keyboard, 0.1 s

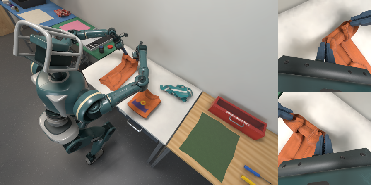R 62 789 960, -8 86 50, 98 -3 21, 4. L -46 788 1032, 53 84 -6, 9 -13 -99, 4. Base. Camera 1690, 7 80 60, 100 -9 0

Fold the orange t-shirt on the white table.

R> a4 r7 s6 q3 l1 x1 L> a4 r5 s6 i1 e3 x4
